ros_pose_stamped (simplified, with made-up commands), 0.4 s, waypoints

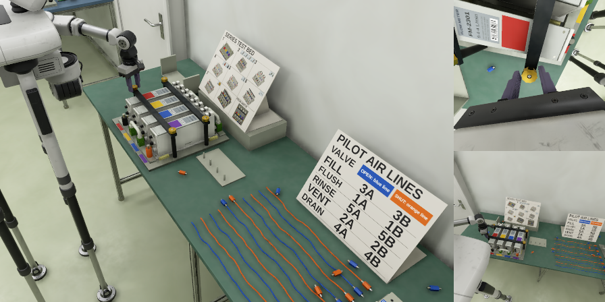R 533 92 153, 0 0 -100, -90 -43 -1, 37. Base. Camera 53 -1466 1082, 41 65 -64, 85 -53 1
pose: {position: {x: 0.5332, y: 0.0919, z: 0.1530}, orientation: {x: -0.846, y: 0.533, z: -0.001, w: 0.002}}
gripper: {position: 0.0368}
base: {forward: 0.0000, left: 0.0000, turn_left: 0.000}

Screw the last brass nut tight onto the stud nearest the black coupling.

pose: {position: {x: 0.5334, y: 0.0919, z: 0.1538}, orientation: {x: -0.997, y: 0.078, z: -0.002, w: -0.001}}
base: {forward: 0.0001, left: -0.0001, turn_left: 0.000}
